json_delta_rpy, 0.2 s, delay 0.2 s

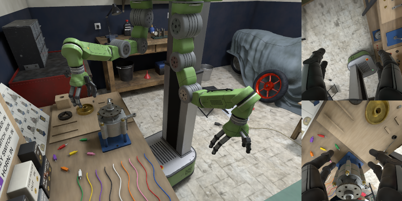R 561 25 197, -1 -1 -100, -83 -56 1, 86, tips 18 -51 147, 18 51 146, -18 51 146, -18 -52 146. L 114 573 70, 0 0 -100, 85 -53 0, 126, tips 18 74 147, 18 -74 147, -18 -74 147, -18 74 147. Base. Camera 693 832 645, -47 -71 -52, -83 55 -1

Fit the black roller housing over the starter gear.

{"right": {"position": {"x": 18.8, "y": -35.0, "z": -22.0}, "rotation": {"roll": -0.2, "pitch": -0.2, "yaw": 1.3}, "grip": 0.69}}
